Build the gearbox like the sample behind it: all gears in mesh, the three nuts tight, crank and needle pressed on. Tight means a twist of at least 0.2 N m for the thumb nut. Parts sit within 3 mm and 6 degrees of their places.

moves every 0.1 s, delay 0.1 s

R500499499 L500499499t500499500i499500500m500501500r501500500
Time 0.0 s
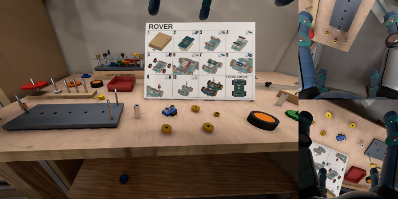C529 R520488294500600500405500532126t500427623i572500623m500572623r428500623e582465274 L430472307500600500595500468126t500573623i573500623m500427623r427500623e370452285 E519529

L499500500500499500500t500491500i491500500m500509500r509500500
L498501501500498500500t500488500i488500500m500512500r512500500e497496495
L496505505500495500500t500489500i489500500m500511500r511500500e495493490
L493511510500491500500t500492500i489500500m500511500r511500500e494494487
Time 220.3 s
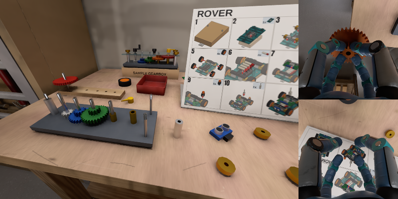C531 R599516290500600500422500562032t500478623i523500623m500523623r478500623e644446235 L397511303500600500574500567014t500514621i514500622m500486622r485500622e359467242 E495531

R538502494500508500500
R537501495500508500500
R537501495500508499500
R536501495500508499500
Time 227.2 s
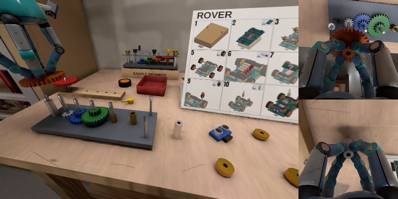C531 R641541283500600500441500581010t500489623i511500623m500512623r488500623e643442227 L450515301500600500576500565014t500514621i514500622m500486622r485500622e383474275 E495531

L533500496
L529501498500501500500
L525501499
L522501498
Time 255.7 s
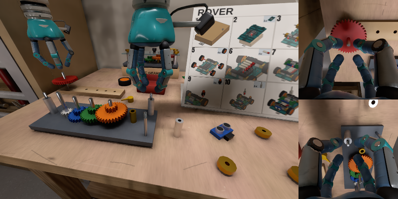C531 R501523304501600497418499442030t500478623i522500623m500522623r478500623e572476303 L421522345500600500581500558027t500520623i521500623m500480623r479500623e390473280 E495531

hold
hold
R501499498t500499500i501500500m500501500r499500500
R503499496
R507499493
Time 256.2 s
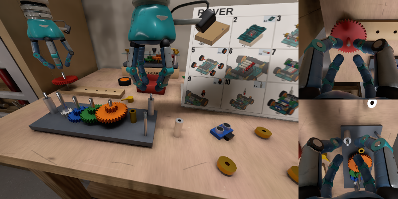C531 R501522303501600497418499442031t500478623i522500623m500522623r478500623e572476303 L421522345500600500581500558027t500520623i521500623m500480623r479500623e390473280 E495531

R510499489
R514498485501500500500
R517497482
R518498482501500501500
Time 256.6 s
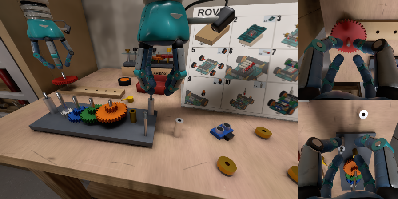C531 R506522298501600498418500442032t500477623i523500623m500523623r478500623e576476303 L421522345500600500581500558027t500520623i521500623m500480623r479500623e390473280 E495531

R518499483501500501500
R516501485
R513504487501500500500
R509508491
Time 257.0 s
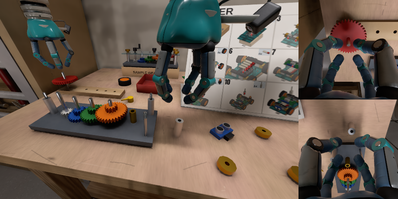C531 R513523292500600499418500442032t500477623i523500623m500523623r478500623e584477302 L421522345500600500581500558027t500520623i521500623m500480623r479500623e390473280 E495531

R505510495
R502510497
R501509498
R500506498
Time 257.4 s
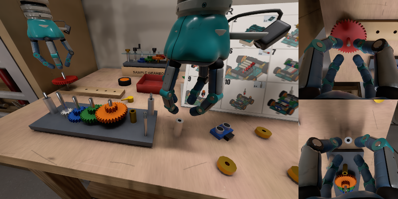C531 R515527290500600500418500442032t500477623i523500623m500523623r478500623e586479301 L421522345500600500581500558027t500520623i521500623m500480623r479500623e390473280 E495531

R500504498
hold
hold
hold
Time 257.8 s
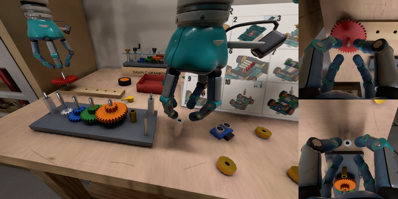C531 R515529290500600500418500442032t500477623i523500623m500523623r478500623e587481301 L421522345500600500581500558027t500520623i521500623m500480623r479500623e390473280 E495531

R500500499
R500502499
R501504499
R501506500
R501508499
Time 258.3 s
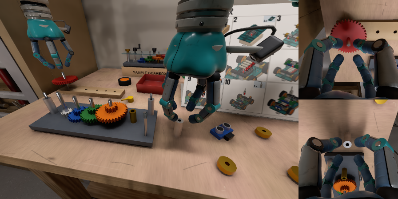C531 R515531290500600500418500442032t500477623i523500623m500523623r478500623e587482300 L421522345500600500581500558027t500520623i521500623m500480623r479500623e390473280 E495531

R500509498
R500510498
R501510499
R501509499
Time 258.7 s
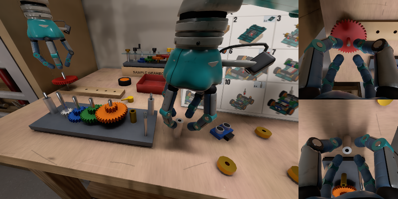C531 R516536289500600500418500442032t500477623i523500623m500523623r478500623e587484300 L421522345500600500581500558027t500520623i521500623m500480623r479500623e390473280 E495531

R500507499
R500505499
R500502500
hold
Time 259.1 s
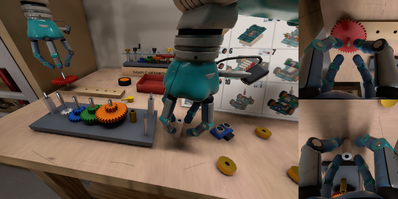C531 R516539289500600500418500442032t500477623i523500623m500523623r478500623e587487299 L421522345500600500581500558027t500520623i521500623m500480623r479500623e390473280 E495531

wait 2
Rt500505500i495500500m500494500r505500500
hold
Rt500505500i495500500m500494500r505500500
R500499499t500505500i495500500m500494500r506500500
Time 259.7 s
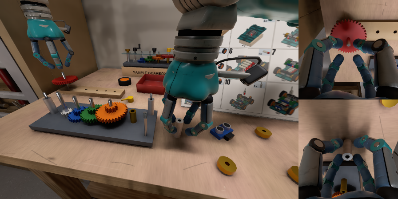C531 R516539290500600500418500442025t500481623i520500623m500519624r480500623e587487299 L421522345500600500581500558027t500520623i521500623m500480623r479500623e390473280 E495531

Rt500505500i495500500m500494500r506500500
Rt500505500i495500500m500494500r506500500
Rt500505500i494500500m500494500r506500500
Rt500500499i494500500m500499499r501500499
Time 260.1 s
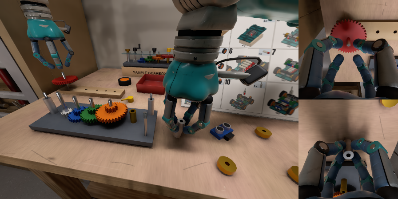C531 R516539290500600500418500442014t500486623i514500623m500514624r486500624e587487299 L421522345500600500581500558027t500520623i521500623m500480623r479500623e390473280 E495531

Rt500503498i496500498m500494497r505500497
Rt500507496i491500494m500488493r512500493
Rt500510496i489500493m500485493r515500493
Rt500509496m500487493
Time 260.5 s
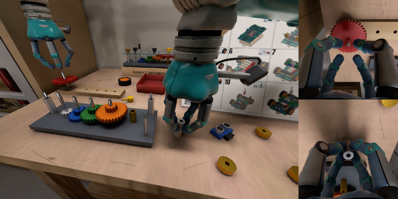C531 R516539290500600500418500442011t500487623i512500623m500512624r487500623e587487299 L421522345500600500581500558027t500520623i521500623m500480623r479500623e390473280 E495531

Rr513500494
R500498499m500487493
R500497499
R500495499
